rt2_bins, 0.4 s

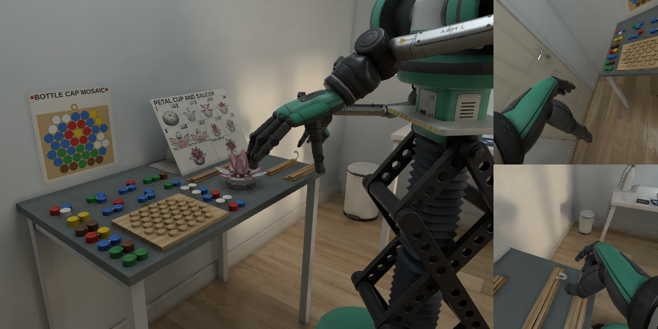R 231 -465 103, 43 -35 -83, -64 -77 -1, 34, tips 15 15 124, 15 85 125, 7 43 74, -10 40 66, -21 39 60. L 415 292 277, 14 1 -99, -99 -4 -14, 96, tips 15 12 123, 21 -106 124, 4 -106 125, -13 -107 122, -28 -104 102. Base. Camera 509 880 476, -4 -95 -32, -100 4 1

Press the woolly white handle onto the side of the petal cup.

0 127 128 119 128 128 128 220 128 133 128 128 117 128 128 128 128 128 128 128 128 128 128 128 128 128 128 128 128 0 128 128 128 128 128 128 128 128 128 128 128 128 128 128 128 128 128 128
